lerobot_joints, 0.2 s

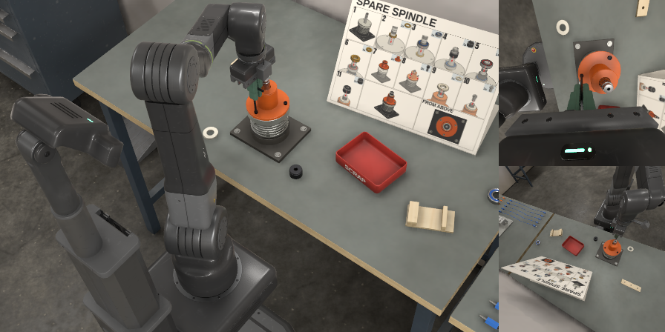R joints -28 12 95 1 73 118, 418 123 194, 0 1 -100, 100 1 0, 4. Torso joints 421. Base. Camera -405 -671 1349, 43 45 -78, 64 -77 -9
{"j1.pos": -28.4, "j2.pos": 12.3, "j3.pos": 94.8, "j4.pos": 0.6, "j5.pos": 72.6, "j6.pos": 117.9, "grip.pos": 4, "t1.pos": 421.1, "forward.pos": 0.0, "left.pos": 0.0, "turn_left.pos": 0.0}

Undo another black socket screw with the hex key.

{"j1.pos": -28.3, "j2.pos": 12.8, "j3.pos": 94.3, "j4.pos": 0.7, "j5.pos": 73.0, "j6.pos": 88.2, "grip.pos": 0, "t1.pos": 421.0, "forward.pos": 0.0, "left.pos": 0.0, "turn_left.pos": 0.0}
